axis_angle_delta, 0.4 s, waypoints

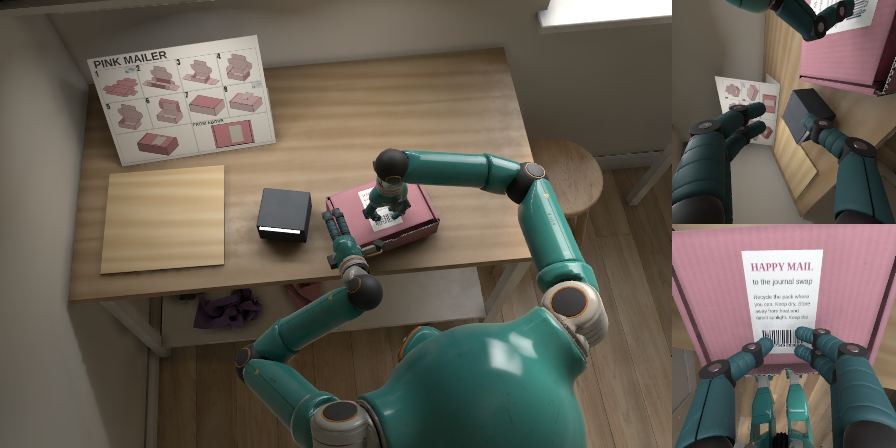R 507 -91 900, 3 0 -100, -8 -100 0, 23, tips 0 -21 146, 12 20 147, -12 19 147. L 495 52 987, 88 -12 -47, -46 6 -88, 40, tips 0 29 146, 12 -28 147, -12 -28 147. Base. Camera -83 288 2286, 40 -17 -90, -44 -90 -3

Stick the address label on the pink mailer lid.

right position: 2.5 -0.2 -0.1; rotation: 0.29 0.89 0.36 0.1; gripper: 0.0; thumb: 0.0 1.8 -0.7; index: 0.0 -1.5 -0.5; middle: 0.0 -1.5 -0.5
left position: 0.0 0.0 -0.1; gripper: 4.0; thumb: 0.0 0.0 0.0; index: 0.0 0.0 0.0; middle: 0.0 0.0 0.0
base: 0.0 0.0 0.0
